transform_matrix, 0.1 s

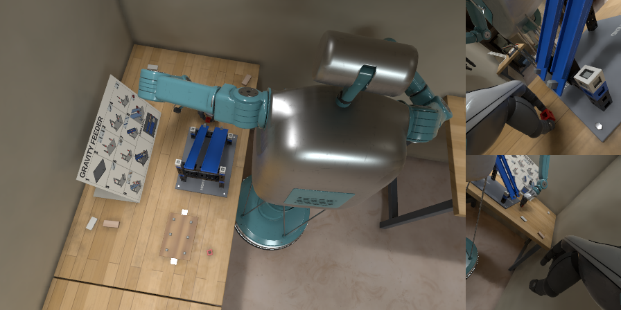R 411 -139 210, 0 0 -100, 25 97 0, 21, tips 15 22 125, 15 73 125, 6 43 74. L 253 382 28, 0 0 -100, 19 98 0, 7, tips 15 -31 124, 15 -62 126, 6 -44 64. Base. Camera -393 281 1282, 36 -2 -93, 8 -100 5
right matrix: -0.968 0.252 -0.001 0.411 0.252 0.968 -0.001 -0.139 0.001 -0.001 -1.000 0.210; gripper: 0.021; thumb: 0.015 0.022 0.125; index: 0.015 0.073 0.125; middle: 0.006 0.043 0.074
left matrix: -0.982 0.189 -0.001 0.253 0.189 0.982 0.000 0.382 0.001 -0.001 -1.000 0.028; gripper: 0.007; thumb: 0.015 -0.031 0.124; index: 0.015 -0.062 0.126; middle: 0.006 -0.044 0.064
base: 0.000 0.000 0.000

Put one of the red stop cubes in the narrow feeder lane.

right gripper: 0.022; thumb: 0.016 0.022 0.125
left matrix: -0.982 0.188 -0.002 0.253 0.188 0.982 -0.001 0.382 0.001 -0.001 -1.000 0.033; gripper: 0.000; thumb: 0.016 -0.040 0.122; index: 0.017 -0.053 0.124; middle: 0.006 -0.045 0.063
